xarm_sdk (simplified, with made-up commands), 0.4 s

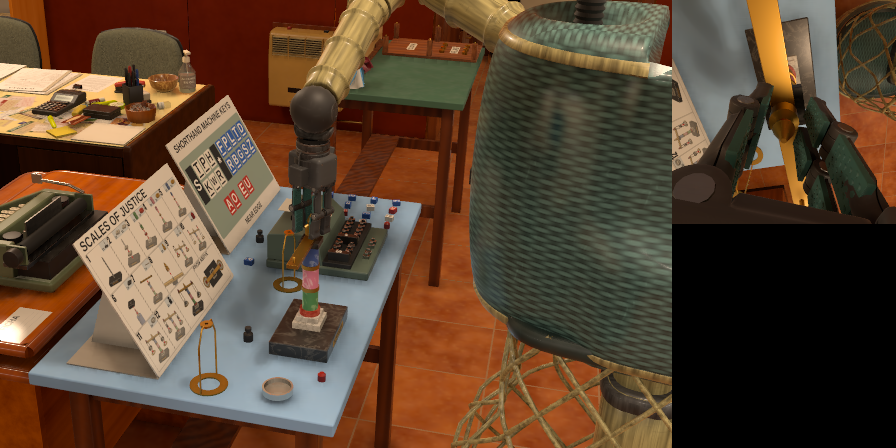R 521 -34 256, 0 1 -100, -96 29 0, 32. Base. Camera -141 1404 997, 35 -83 -42, -92 -40 3
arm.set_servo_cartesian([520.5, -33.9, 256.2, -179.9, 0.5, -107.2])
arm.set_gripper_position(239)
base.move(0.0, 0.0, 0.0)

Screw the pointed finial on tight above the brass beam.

arm.set_servo_cartesian([520.5, -34.1, 256.0, -179.9, 0.5, -108.4])
arm.set_gripper_position(89)
